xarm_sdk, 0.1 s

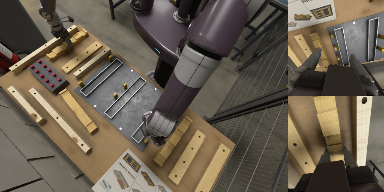R 474 -428 38, 0 0 -100, 23 -97 0, 44. L 409 351 217, 0 0 -100, -21 -98 0, 94. Base. Camera 501 357 768, -27 -24 -93, -79 60 7
right.set_servo_cartesian([474.4, -427.5, 38.3, 179.9, -0.1, 13.2])
right.set_gripper_position(395)
left.set_servo_cartesian([409.4, 351.3, 217.1, 180.0, 0.0, -12.0])
left.set_gripper_position(850)
base.move(0.0, 0.0, 0.0)

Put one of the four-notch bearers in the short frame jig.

right.set_servo_cartesian([474.7, -427.2, 46.2, 179.9, -0.1, 13.2])
right.set_gripper_position(304)
left.set_servo_cartesian([409.5, 351.0, 217.2, 180.0, 0.0, -12.0])
